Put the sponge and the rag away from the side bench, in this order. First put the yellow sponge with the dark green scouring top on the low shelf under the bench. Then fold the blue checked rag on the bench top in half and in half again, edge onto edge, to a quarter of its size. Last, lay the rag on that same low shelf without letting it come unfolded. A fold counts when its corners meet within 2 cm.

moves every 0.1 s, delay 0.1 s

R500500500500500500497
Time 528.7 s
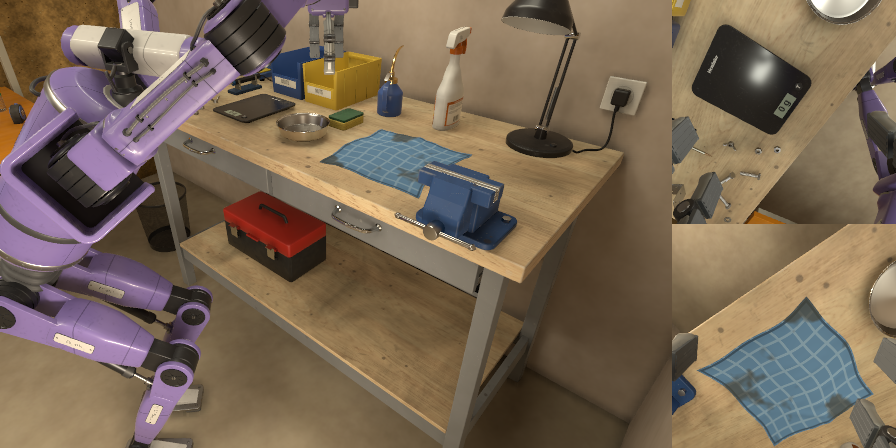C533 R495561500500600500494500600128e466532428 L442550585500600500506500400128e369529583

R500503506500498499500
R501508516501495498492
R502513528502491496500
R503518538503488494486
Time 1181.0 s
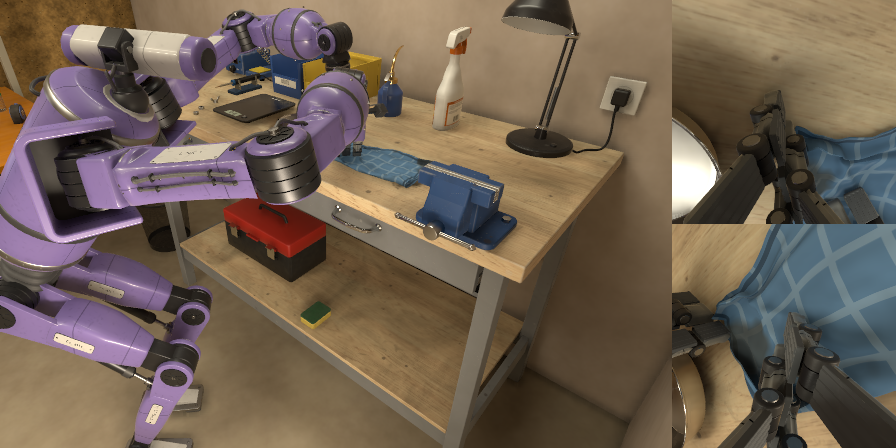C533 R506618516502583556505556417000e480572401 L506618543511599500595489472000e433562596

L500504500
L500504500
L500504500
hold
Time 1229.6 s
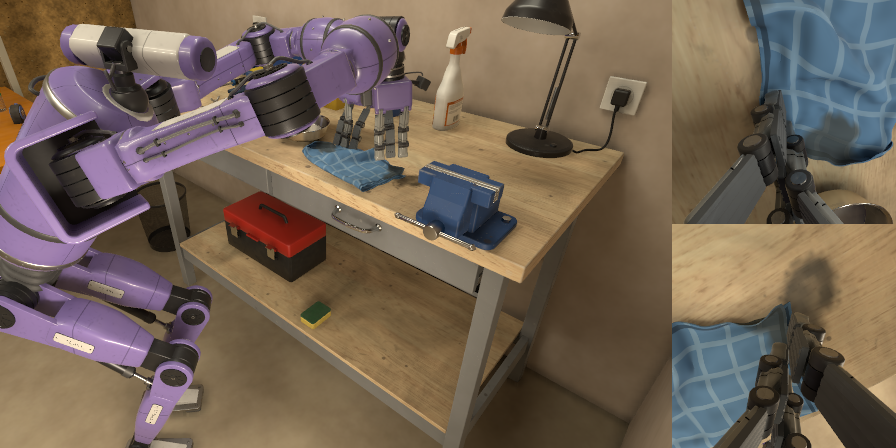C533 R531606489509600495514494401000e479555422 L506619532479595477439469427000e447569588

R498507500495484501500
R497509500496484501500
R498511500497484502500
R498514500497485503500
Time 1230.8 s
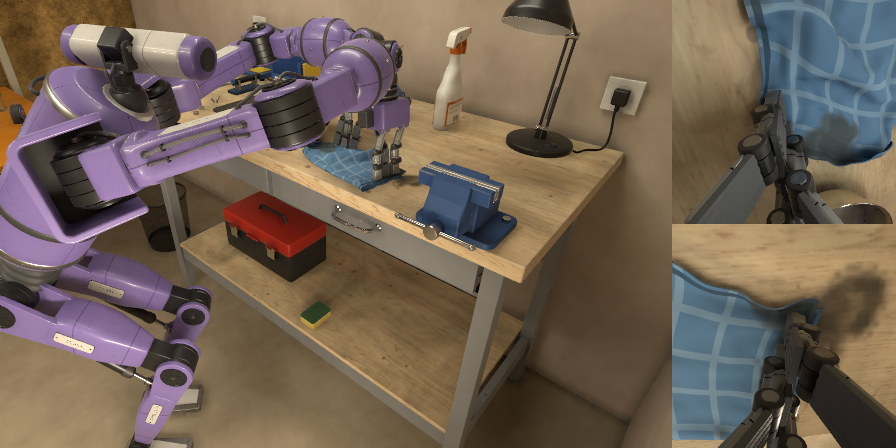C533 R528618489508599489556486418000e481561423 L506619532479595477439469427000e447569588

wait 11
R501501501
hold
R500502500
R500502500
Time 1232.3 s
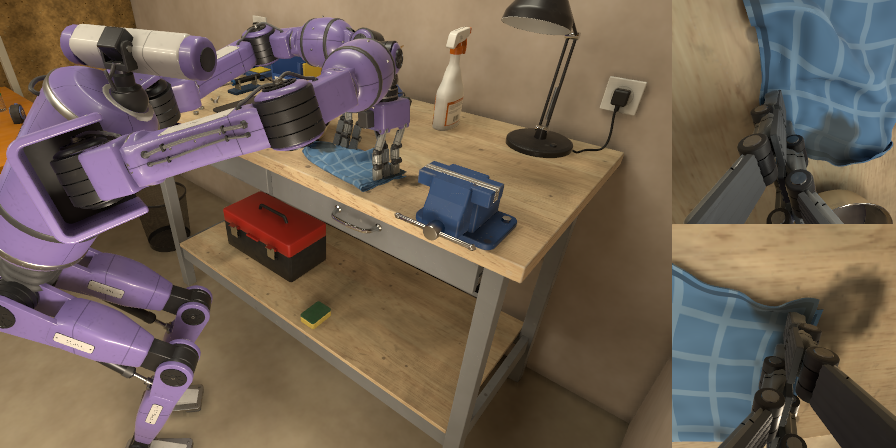C533 R529618489508599489556486418000e481561423 L506619532479595477439469427000e447569588

R500503500
R500503500
R502503500500499500500
R505503500500497501500
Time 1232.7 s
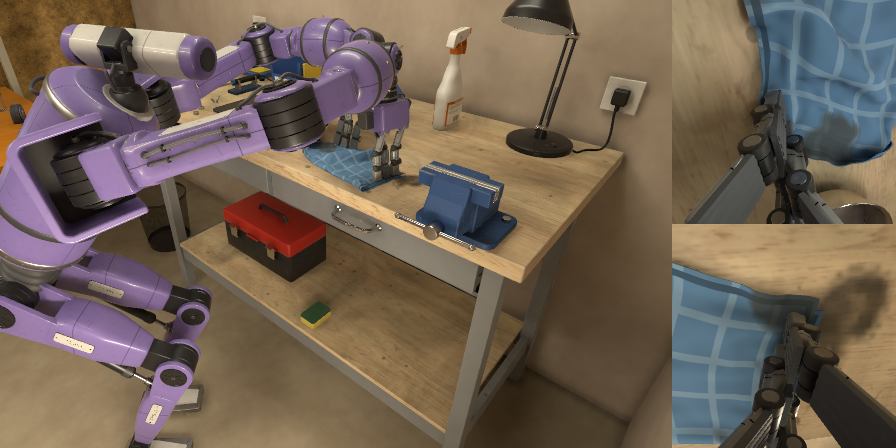C533 R529619489508599489556486418000e481561423 L506619532479595477439469427000e447569588

R508503500500496501500
R510503500500495500500
R511503500500494500500
R511503499499494500500
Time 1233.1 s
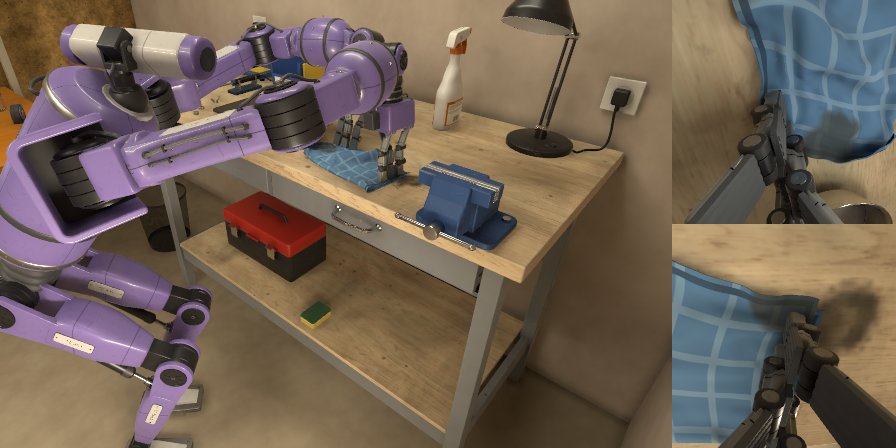C533 R532619489508599489561486422000e482562424 L506619532479595477439469427000e447569588

R512503499499494500500
R512504499500494500500
R512504500500494500500
R512503500500494500500
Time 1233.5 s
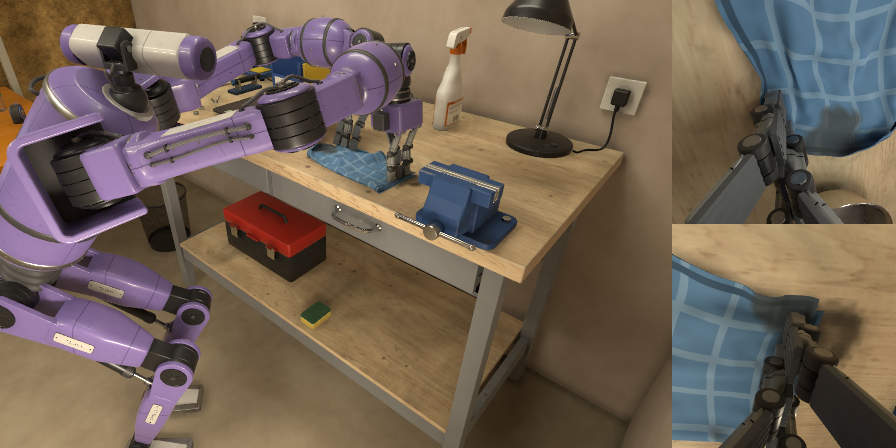C533 R537619488509599490568486428000e482563426 L506619532479595477439469427000e447569588

R510504500500495500500 L500504500
R508504499500496500500
R506504499
hold
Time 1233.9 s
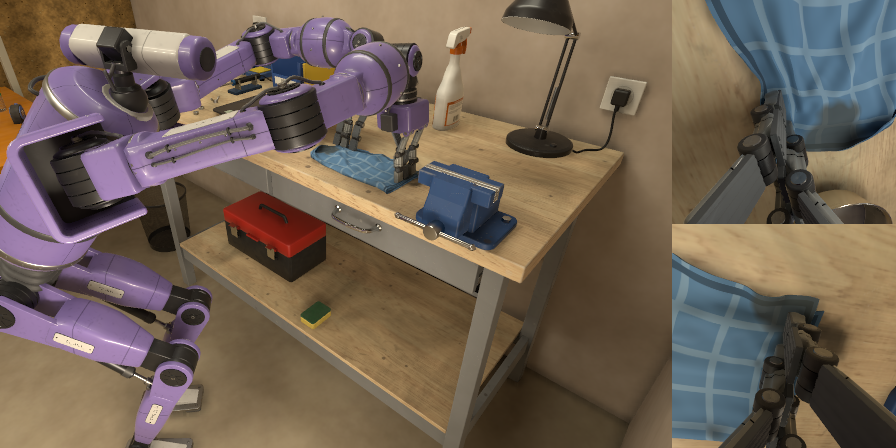C533 R540619488510599491573487433000e482564428 L506619532479595477439469427000e447569588

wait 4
R501505500
hold
R501506500
hold
hold
L501499501
L501493501500499500510
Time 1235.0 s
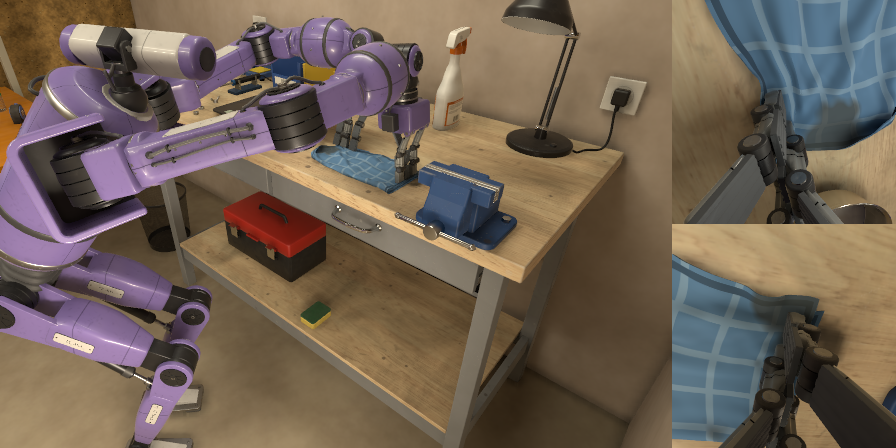C533 R540619488510599491573486433000e482564428 L506619532479595477439469427000e447569588

L502486500501497499508
L501481499501495499525
L500481497502491498500
L499483495504487497540
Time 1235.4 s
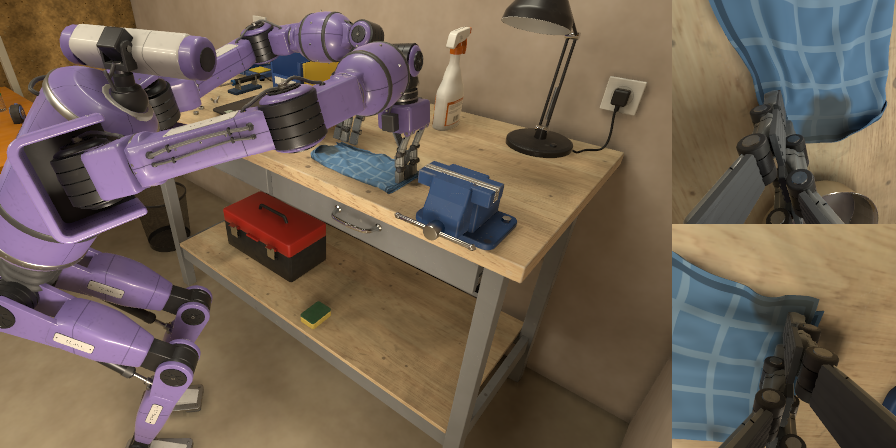C533 R540619488510599491573486433000e482564428 L506613532481595477442470424000e446568588

L499483494505486497540
L499483494505485497540
L498484494504484497540
L498484494504484497540e494488500
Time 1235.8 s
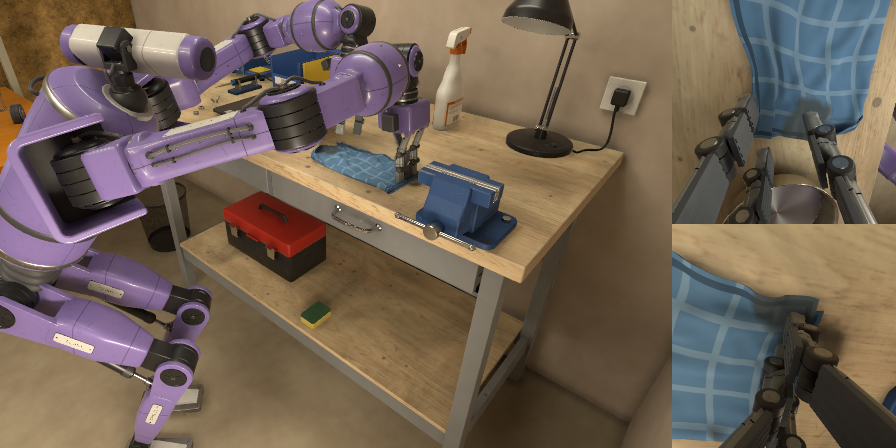C533 R540619488510599491573486433000e482564428 L505605529490598481458478412045e444564589

L498483494505485497500
L498484495505486497520
L499487496504488498500
L500490497502491499500
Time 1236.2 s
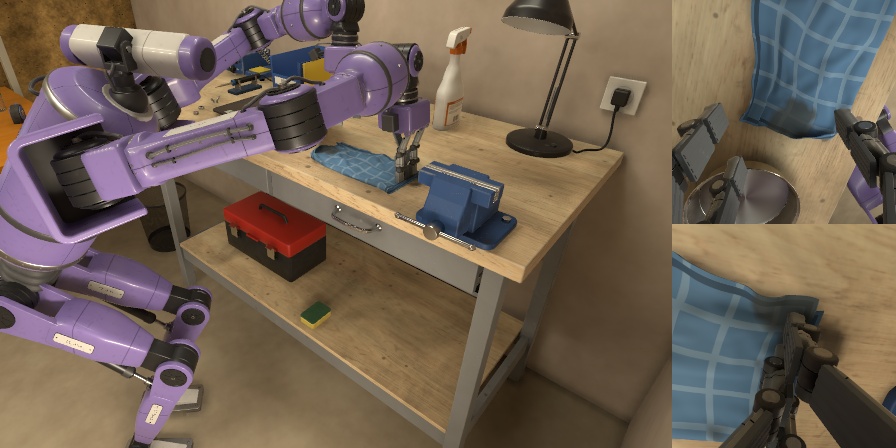C533 R540619488510599491573486433000e482564428 L504598527499599487479487403092e443559588

L500496498501495499500
L501499499
hold
hold
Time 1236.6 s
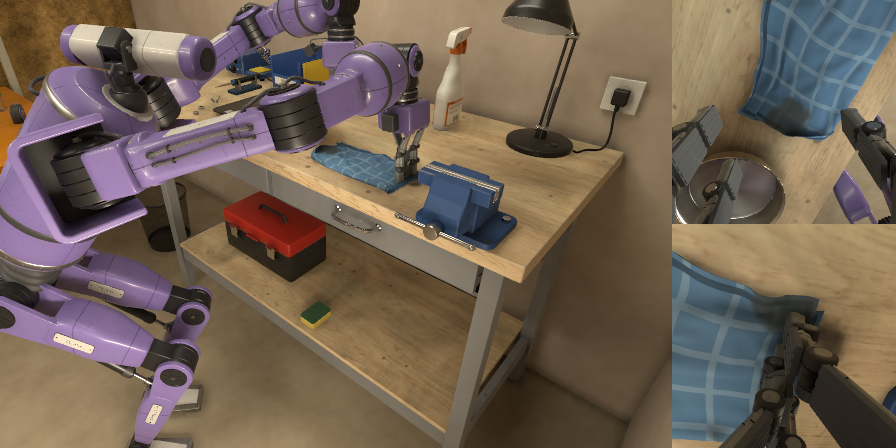C533 R540619488510599491573486433000e482564428 L503595526502599489488489401096e443557587

hold
hold
L501502500
L502502500
hold
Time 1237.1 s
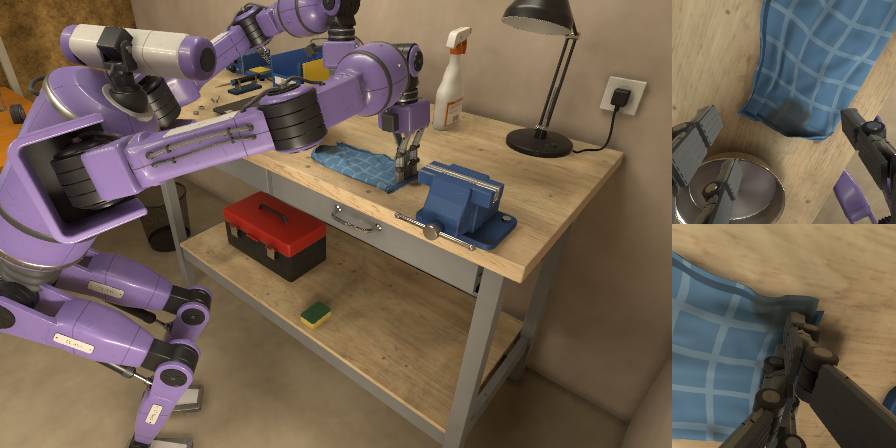C533 R540619488510599491573486433000e482564428 L504595526502599489488489401096e443557587

hold
hold
L501504501501504500492
L501508502502509500477
L502512502502514500500
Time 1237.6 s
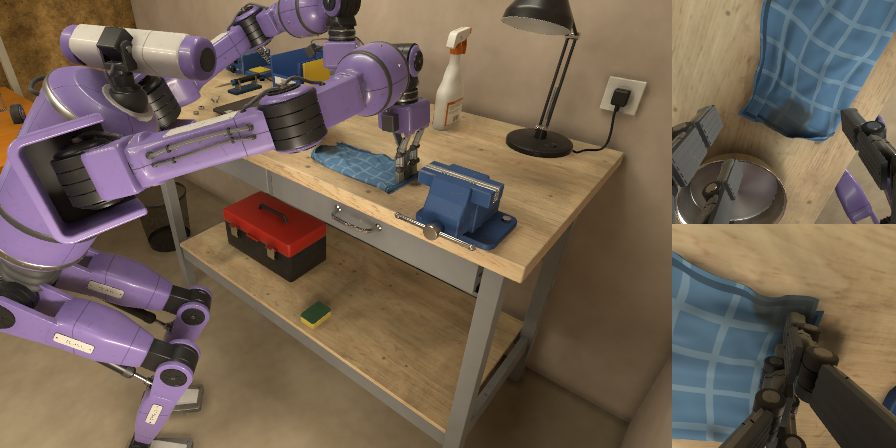C533 R540619488510599491573486433000e482564428 L504595526502599490485490402096e443558587

L503514502502517500462
L502515503503518500500
L502515503503518500460e502502499
L502515504503517499471
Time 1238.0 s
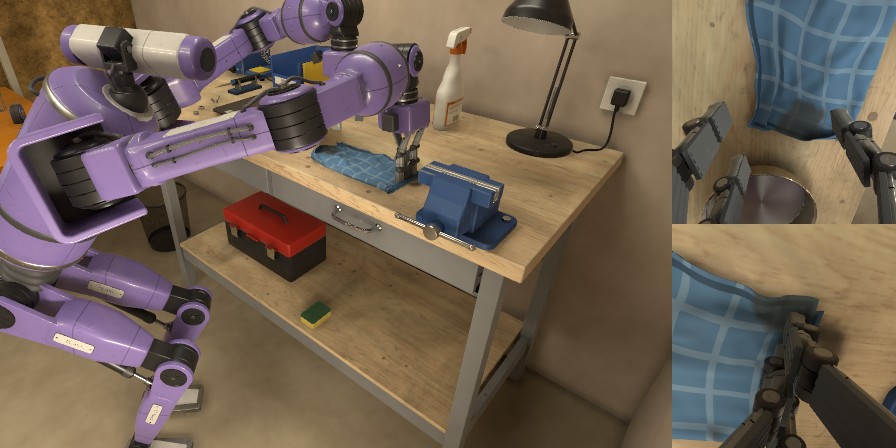C533 R540619488510599491573486433000e482564428 L504601527500600493462494408072e445560587

L503514503503517499475
L502516504503518500500
L502516503503517500490
L502515502502512499500
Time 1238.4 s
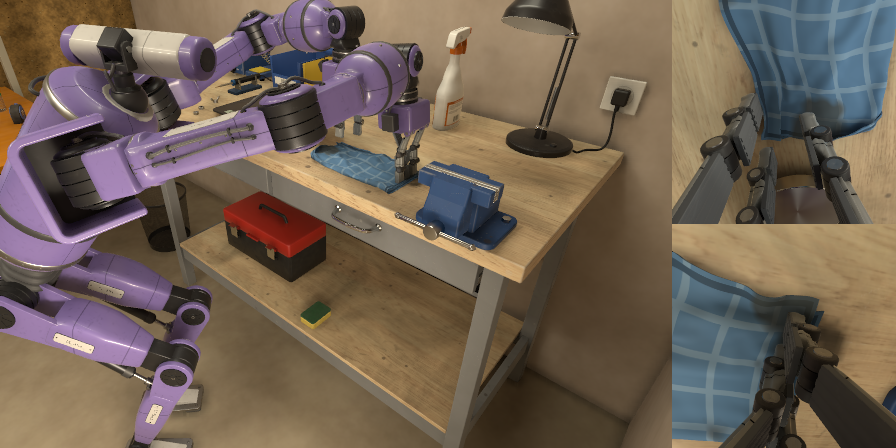C533 R540619488510599491573486433000e482564428 L505608528499600498438498422027e446562587

L502513501501506499500
L501512501
L501511501
L501509500
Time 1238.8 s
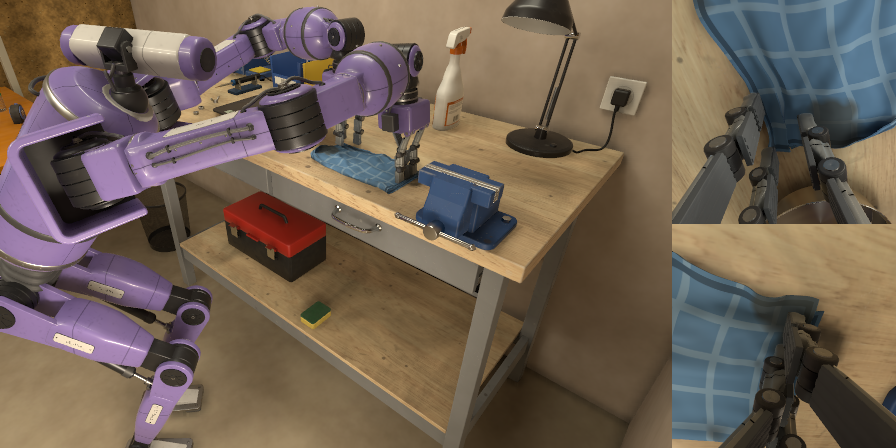C533 R540619488510599491573486433000e482564428 L505613529500600500429500429025e446564587

L500507500500500501494
L500505500
L501503500500500500490
L501503500500500500490
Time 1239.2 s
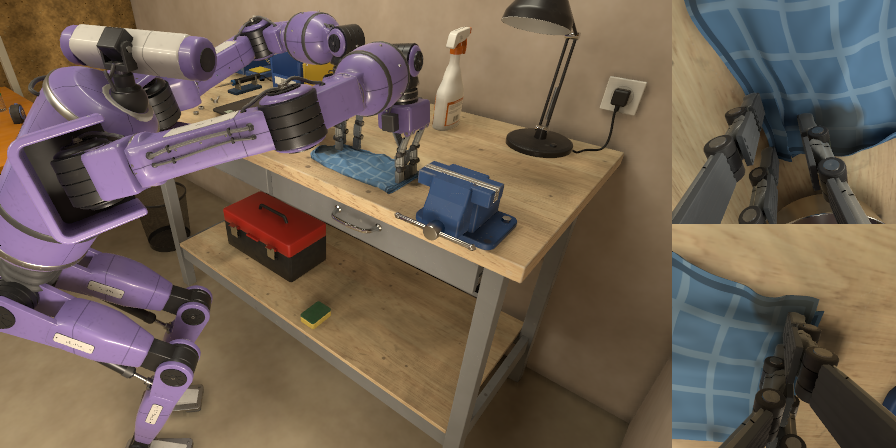C533 R540619488510599491573486433000e482564428 L505616529499600500429500429025e446565588

L501503500500500500491
L501502500500500500492
L501502500500500500492
L501501500500500500493
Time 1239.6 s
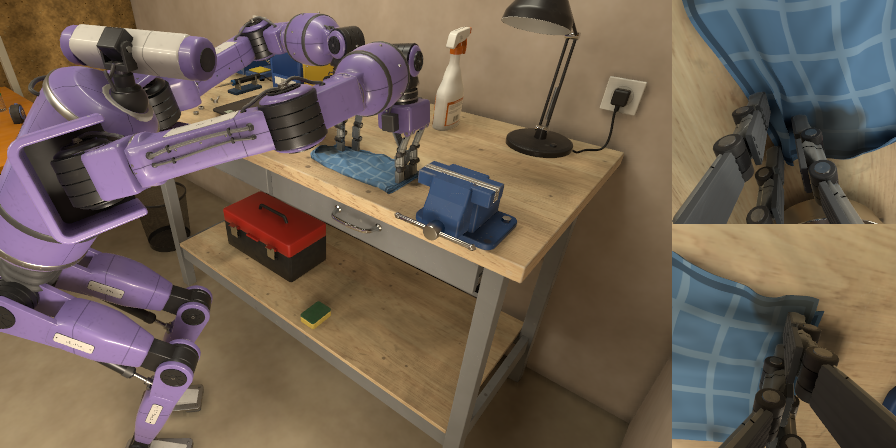C533 R540619488510599491573486433000e482564428 L505617529500600500429500429015e446566588

L501501500500500500495
hold
hold
L500498500
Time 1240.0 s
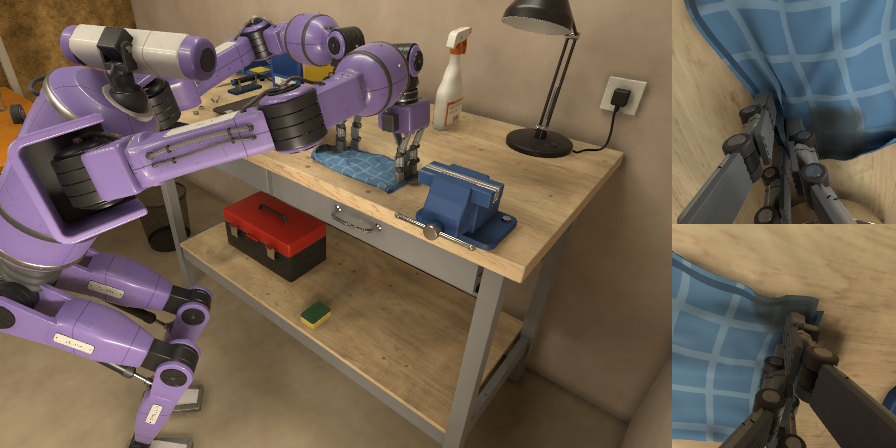C533 R540619488510599491573486433000e482564428 L505618529500600500429500429003e446566588

L500495500
L499493498
L497493496
L495495494e499495499
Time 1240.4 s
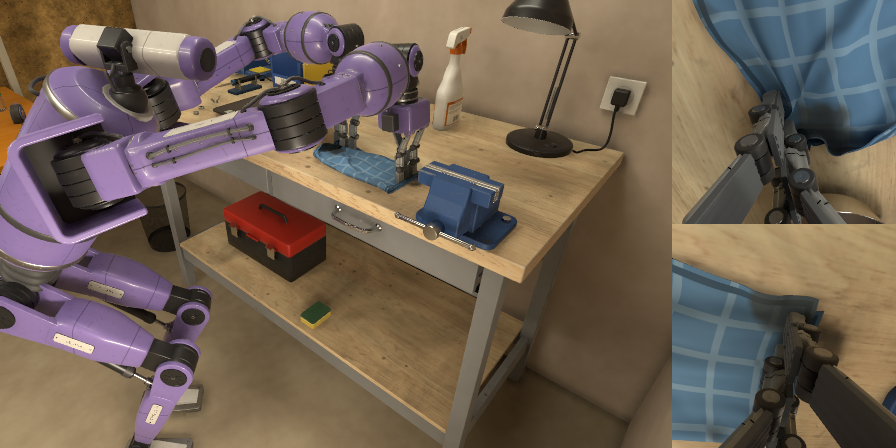C533 R540619488510599491573486433000e482564428 L505615529500600500429500429000e446565588

L494497493e499495499
L495498494e500497499
L497498496
hold
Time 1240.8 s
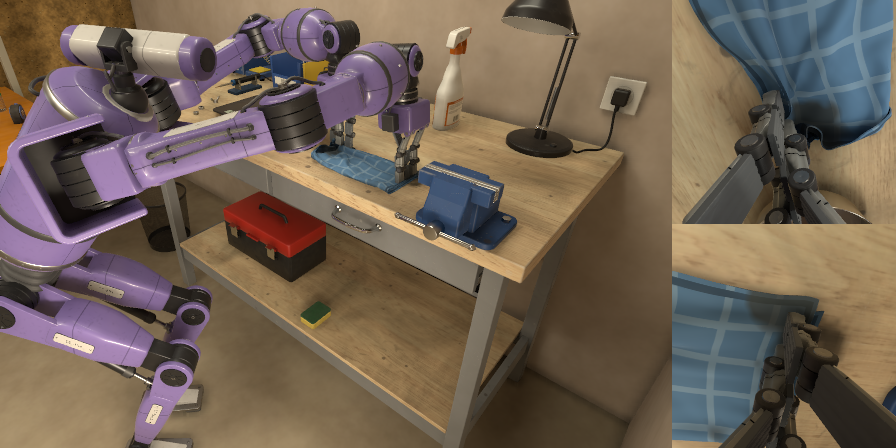C533 R540619488510599491573486433000e482564428 L502613526500600500429500429000e446563587

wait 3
L500501500
L501501501
L503501504
L505501507
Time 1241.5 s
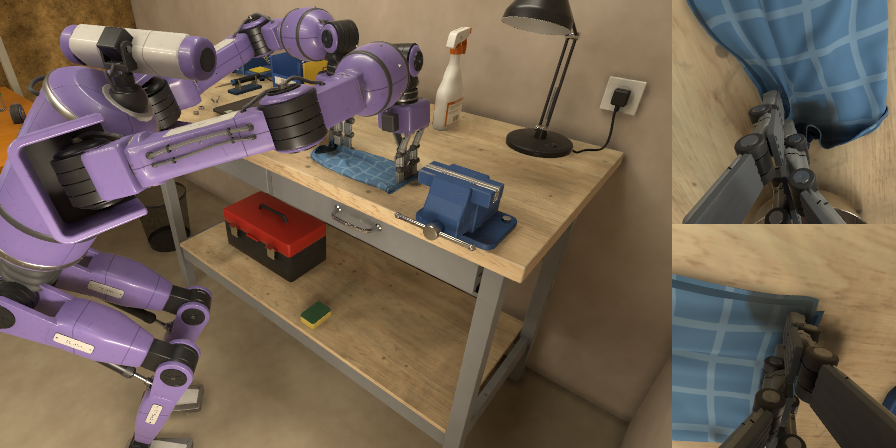C533 R540619488510599491573486433000e482564428 L502613525500600500429500429000e446563587

L507502510
L508502511
L507502510
L507503509
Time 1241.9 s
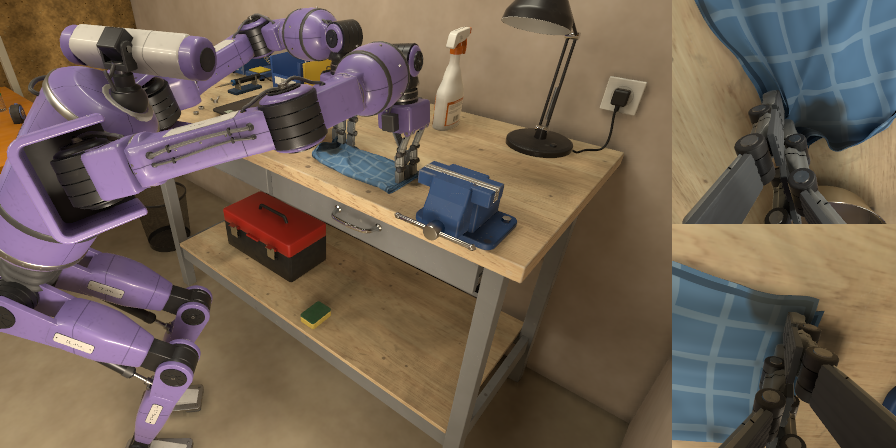C533 R540619488510599491573486433000e482564428 L504614529500600500429500429000e445564588

L507505509
L506506508
L504506505
L502506502
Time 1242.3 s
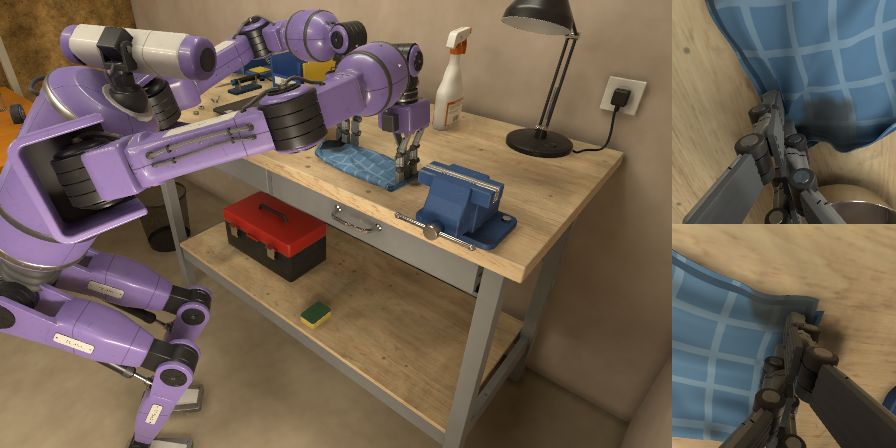C533 R540619488510599491573486433000e482564428 L507615533500600500429500429000e445565588

L501506500
L500503500500500500510
L500501500500500500508
L501499500500500500518
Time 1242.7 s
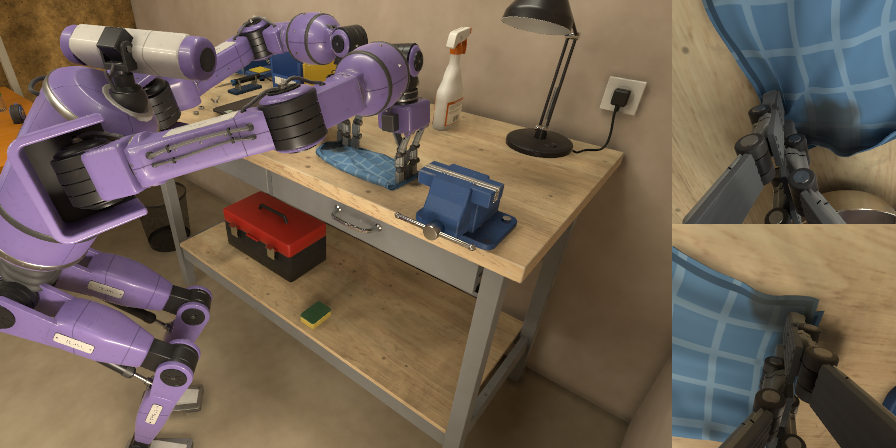C533 R540619488510599491573486433000e482564428 L507617533500600500429500429000e445566589

L501498500
L501497500500500500518
L501498500
L501499500
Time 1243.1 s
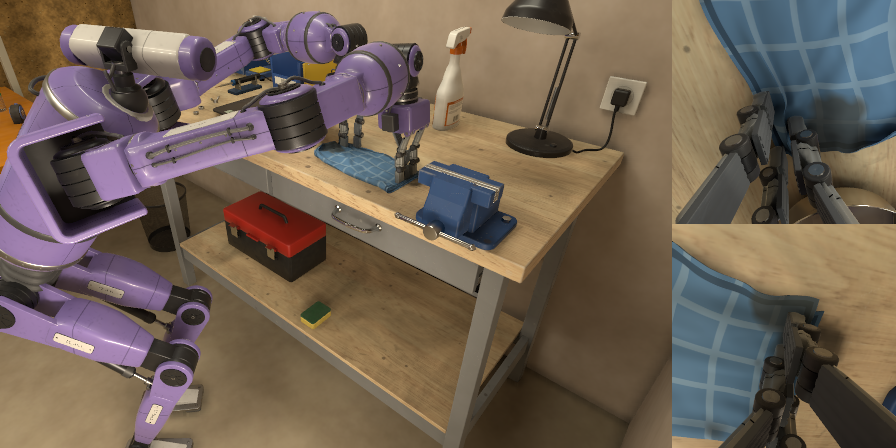C533 R540619488510599491573486433000e482564428 L507616533500600500429500429015e445566589

hold
L501497500
L500493500
L500487500500499500504
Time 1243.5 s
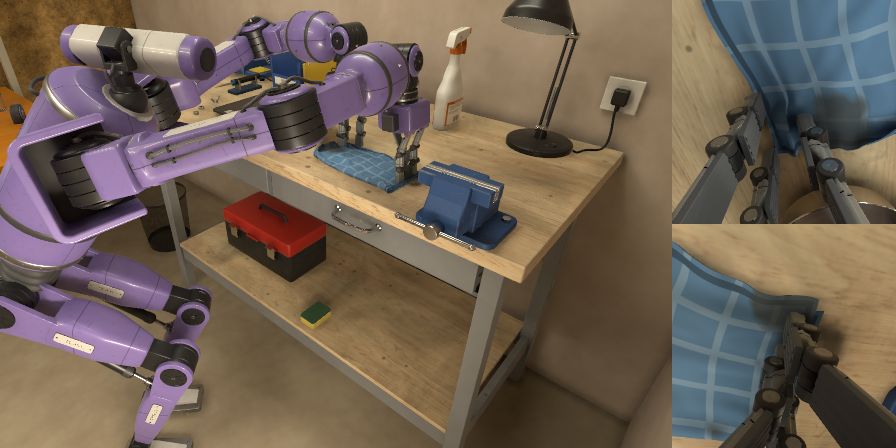C533 R540619488510599491573486433000e482564428 L507615533500600500429500429024e445565589

L501482500500498500500
L501481499499496501519e500492497
L500482497498492501500e499490497
L500484497498489501535
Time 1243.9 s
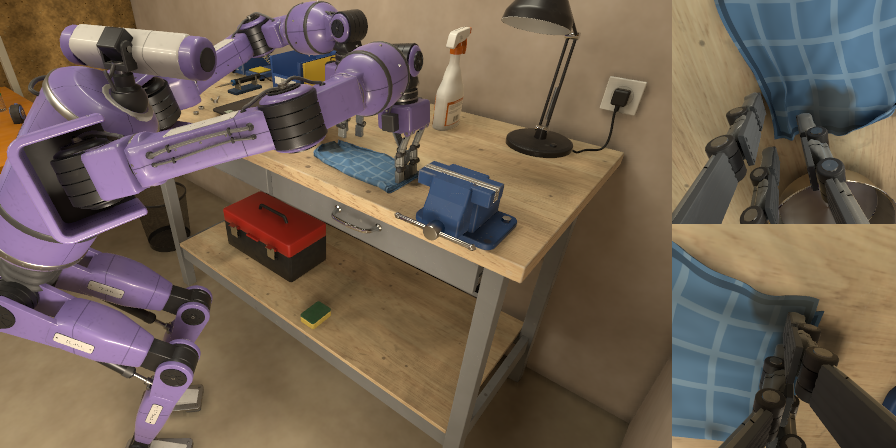C533 R540619488510599491573486433000e482564428 L507608533500600499432499427024e445563588

L499486497497487501500
L499487497497485501524
L499486497497485501500
L500488497497487501517
